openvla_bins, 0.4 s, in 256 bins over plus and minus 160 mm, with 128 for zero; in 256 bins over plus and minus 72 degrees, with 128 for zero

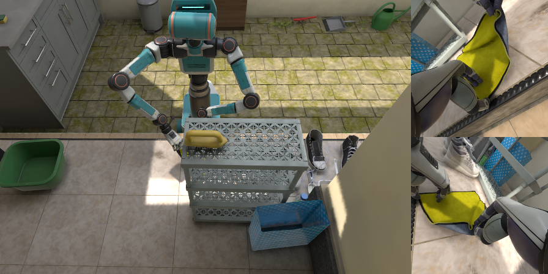R -170 60 1759, 9 61 79, 73 50 -47, 0, tips 15 43 119, 21 56 121, 4 57 121, -13 52 119, -27 54 107. L -27 38 1874, 3 57 82, 2 -82 57, 39, tips 15 -20 122, 21 -74 123, 4 -74 123, -12 -76 120, -27 -77 107. Camera 1580, -3 -57 -82

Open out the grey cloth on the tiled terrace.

128 128 128 128 128 128 0 128 128 128 128 128 128 128 128 128 128 128 128 128 128 128 128 128 128 128 128 128 62 129 116 125 128 135 127 128 132 127 128 134 128 128 133 128
